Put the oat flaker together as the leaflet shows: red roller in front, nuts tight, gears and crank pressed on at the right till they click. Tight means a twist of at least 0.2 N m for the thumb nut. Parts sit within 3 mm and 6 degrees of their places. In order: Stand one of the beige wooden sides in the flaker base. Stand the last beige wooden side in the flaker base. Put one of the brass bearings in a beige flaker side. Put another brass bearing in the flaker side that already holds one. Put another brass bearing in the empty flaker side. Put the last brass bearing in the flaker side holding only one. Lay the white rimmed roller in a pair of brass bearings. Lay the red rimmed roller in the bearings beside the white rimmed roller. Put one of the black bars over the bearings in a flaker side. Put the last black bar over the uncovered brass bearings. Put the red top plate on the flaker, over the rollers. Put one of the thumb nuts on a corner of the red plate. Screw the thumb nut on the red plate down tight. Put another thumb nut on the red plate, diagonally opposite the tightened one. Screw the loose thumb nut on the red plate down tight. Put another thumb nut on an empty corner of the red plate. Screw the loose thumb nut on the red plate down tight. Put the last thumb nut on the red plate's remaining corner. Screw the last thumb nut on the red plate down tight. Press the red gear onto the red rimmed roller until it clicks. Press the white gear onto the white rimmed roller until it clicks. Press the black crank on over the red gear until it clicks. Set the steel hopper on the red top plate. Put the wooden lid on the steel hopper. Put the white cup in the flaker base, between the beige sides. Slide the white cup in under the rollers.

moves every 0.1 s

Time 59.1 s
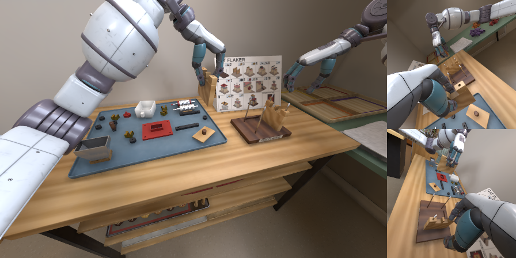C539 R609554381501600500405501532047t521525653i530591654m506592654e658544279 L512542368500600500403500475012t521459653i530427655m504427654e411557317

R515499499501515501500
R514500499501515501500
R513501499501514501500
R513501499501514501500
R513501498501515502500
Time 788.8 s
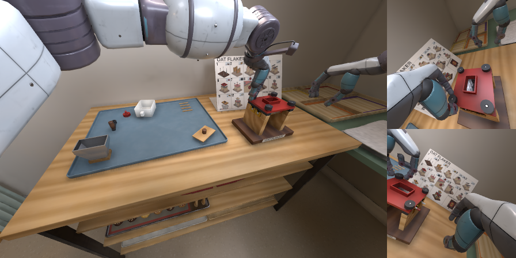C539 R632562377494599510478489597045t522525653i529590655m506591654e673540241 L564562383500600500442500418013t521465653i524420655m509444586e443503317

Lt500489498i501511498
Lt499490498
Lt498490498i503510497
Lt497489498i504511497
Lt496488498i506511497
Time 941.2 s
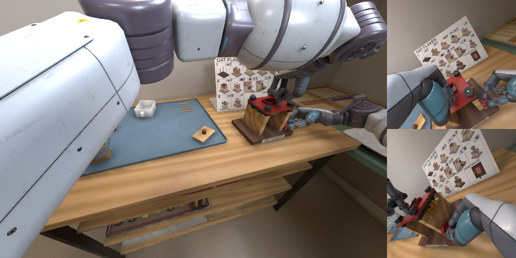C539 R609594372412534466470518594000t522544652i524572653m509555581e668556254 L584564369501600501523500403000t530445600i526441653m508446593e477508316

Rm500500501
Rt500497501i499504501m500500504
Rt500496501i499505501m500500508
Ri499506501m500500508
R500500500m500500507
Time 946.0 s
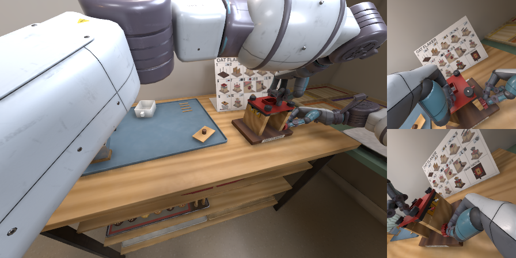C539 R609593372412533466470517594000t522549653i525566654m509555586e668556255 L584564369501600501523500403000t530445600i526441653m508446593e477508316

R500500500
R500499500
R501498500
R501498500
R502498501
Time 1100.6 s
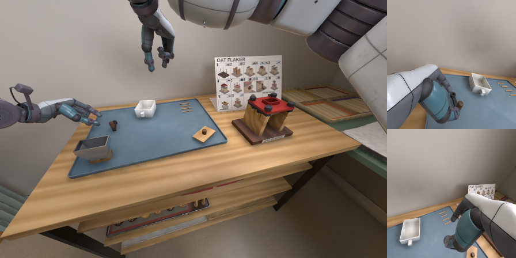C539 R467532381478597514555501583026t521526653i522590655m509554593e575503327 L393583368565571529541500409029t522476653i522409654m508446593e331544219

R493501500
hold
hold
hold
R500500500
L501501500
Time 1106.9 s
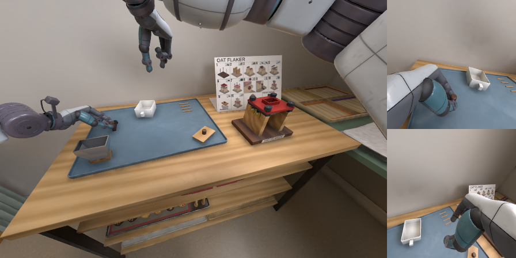C539 R465532381478596514555500583026t521526653i522590655m509554593e573503328 L402593372565571529541500409003t521458653i524424655m509446585e332546226

Lm500500496
hold
Lm500500496
hold
hold
L500499499m500498498
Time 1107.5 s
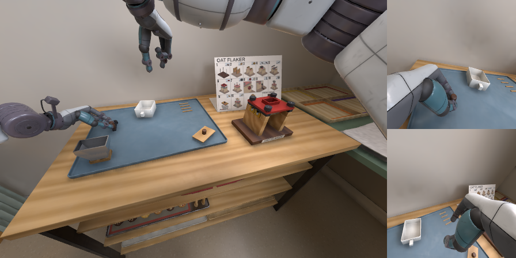C539 R465532381478596514555500583026t521526653i522590655m509554593e573503328 L402593372565571529541500409003t521458653i524424655m509446580e332546226

L501497499
L501494500
L501492500
L501491500499500500500
L501491500
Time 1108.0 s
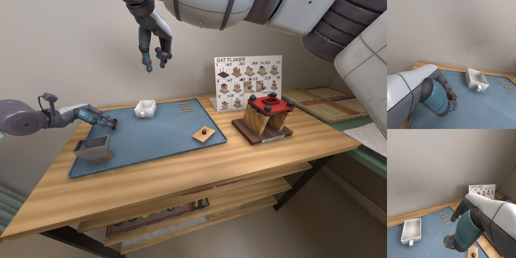C539 R465532381478596514555500583026t521526653i522590655m509554593e573503328 L402590372565571529541500409004t521458653i524424655m509444578e332546226

L501490500
L501491500
L501491500
L501493500
L501495500
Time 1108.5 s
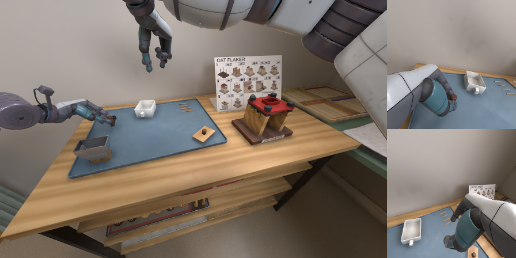C539 R465532381478596514555500583026t521526653i522590655m509554593e573503328 L403586372565571529541499409004t521458653i524424655m509444578e332545226

hold
L500499501
hold
hold
hold
hold
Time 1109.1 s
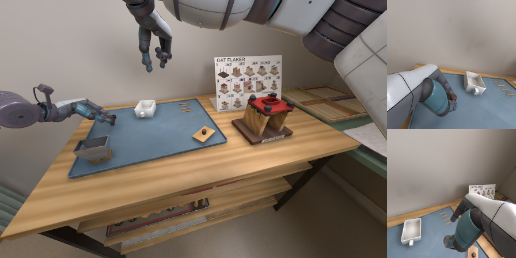C539 R465532381478596514555500583026t521526653i522590655m509554593e573503328 L403585372565571528541499409004t521458653i524424655m509444578e332545226

L501497500501499501500
L503492500502499502500
L504486499503499502500
L505481499504498503500e499494498
R500500500e500498499 L507475499505497504500
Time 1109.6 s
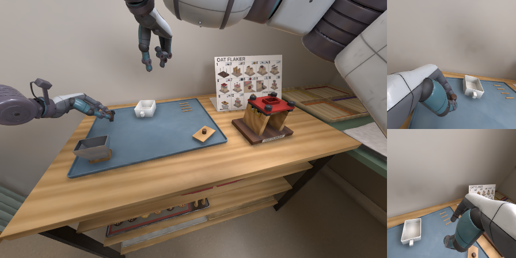C539 R465532381478597514555500583026t521526653i522590655m509554593e573502328 L404578372561572534543506410004t521458653i524424655m509444578e332543225

L509472498506497505500
L509472498506497505500
L510477498506497506500
L510483500506497506500
L510489499506497505500
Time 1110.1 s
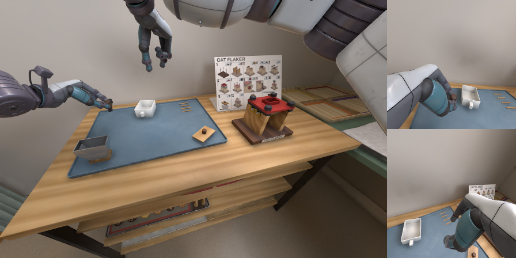C539 R465532381478597514555500583026t521526653i522590655m509554593e573502327 L409566372551573545547520414004t521458653i524424655m509444578e332541226

L510493498507497505500
L510493498507497505500t503486496
L512494498507496505500
L513495498507496506500
L513497498506497506500
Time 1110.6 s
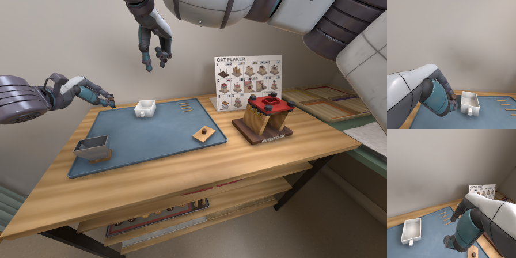C539 R465532381478597514555500583026t521526653i522590655m509554593e573502327 L414563371541571557550535421004t522458653i524424655m509444578e333542229

L513497498506497505500
L513497499507497505500
L514496499507497506500
L515497499506496506500
L516497498507496505500
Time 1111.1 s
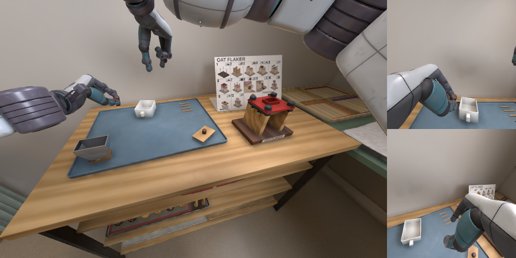C539 R465532381478597514555500583026t521526653i522590655m509554593e573502327 L421561371530568567550549429004t522458653i524424655m509444578e334544235

L515498498507497505500
L515498499506497506500e505501517
L516498499506497506500
L517498499507496505500
L516499499507496505500
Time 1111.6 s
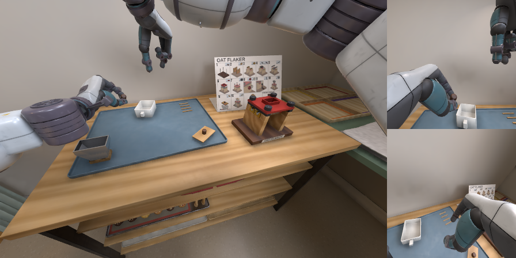C539 R465532381478597515555500583026t521526653i522590655m509554593e573502328 L429560370519561577549562438004t522458653i524424655m509444578e337546244

L516498500507497505500
L516498500507497506500e509503522
L516499500506497506500
L517500500506496506500
L517501500507496505500
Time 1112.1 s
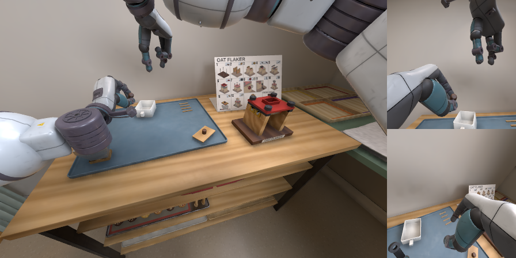C539 R465532381478597515555500583026t521526653i522590655m509554593e573502327 L437558370508553584545574449004t522458653i524424655m509444578e342548256

L517502500507497505500
L517503500506497506500e514506524
L517502501507496506500
L518501501507496506500
L519502502506496505500
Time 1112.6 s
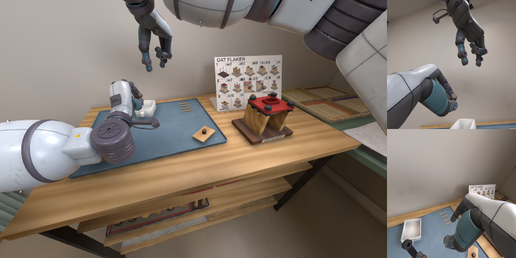C539 R465532381478597514555500583026t521526653i522590655m509554593e573502327 L446559371498543590540583461004t522458653i524424655m509444578e349553268

L519501503507497505500e519505526
L520501504507497506500
L522501503507497506500
L523502503506496505500
L523502504506496505500e524505527
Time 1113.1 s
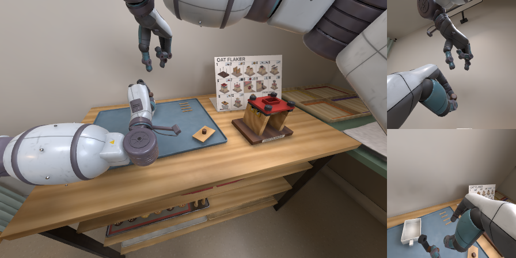C539 R465532381478597514555500583026t521526653i522590655m509554593e573502327 L456559373488531594533591474004t522458653i524424655m509444578e360557282

L520501503506497505500
L516500502505498505500
L511501501504498503500
L507500501
L504500500501500501500
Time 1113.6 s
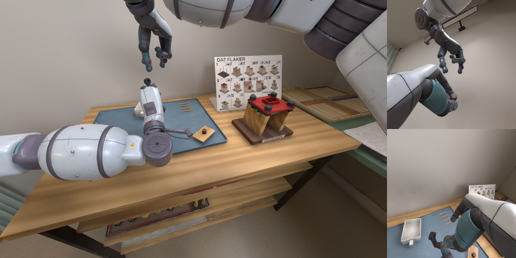C539 R465532381478597514555500583026t521526653i522590655m509554593e573502327 L463559374483524596529594481004t522458653i524424655m509444578e368559290

hold
hold
hold
R498501500
R496502500
R493503500
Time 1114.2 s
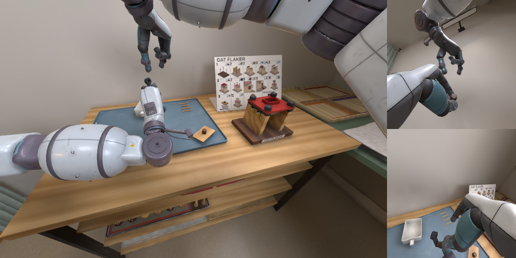C539 R464532381478596514555500583026t521526653i522590655m509554593e572502328 L463559374484524596528594482004t522458653i524424655m509444578e368559290

R490504500
R488506499
R488508499499500499500
R489508500
R490508501t500501500
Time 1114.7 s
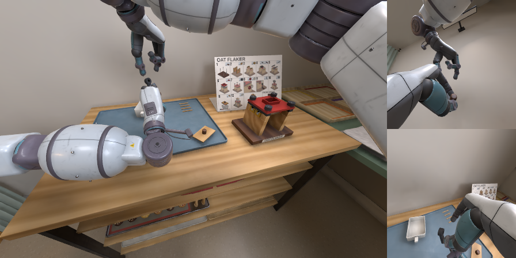C539 R458536380479597513555500583026t521526653i522590655m509554593e567503329 L463559374484524596528594482004t522458653i524424655m509444578e368559290

R491509501
R493509501i500499500
R494509501500500500500t500502500i500497500
R495509502t500501500i500499500
R495511502t500502500i500497500e496502501
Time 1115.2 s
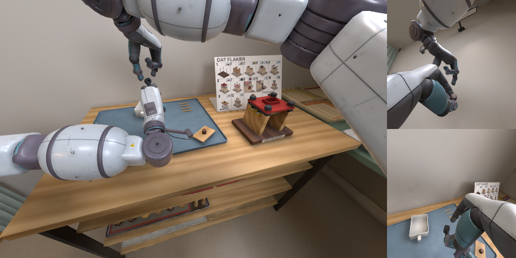C539 R455541381479597513555500583023t521528653i522588655m509554593e563506330 L463559374484524596528594481004t522458653i524424655m509444578e368559290

R496511501t500500501i500499500
R497510501i500499500
R499509501t500501500 L500500500
R500507501t500501500
R500505501
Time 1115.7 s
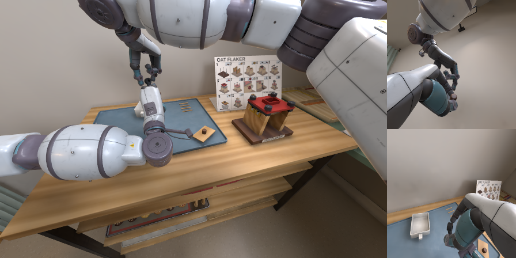C539 R454546382479597513555501583022t522529653i522587655m509554593e562508331 L463559374484524596528594481004t522458653i524424655m509444578e368559290

hold
hold
hold
R501500501t500503500i500498500
Rt500506499i501495499m500500498
R501501502t500503500i501497500m499500500
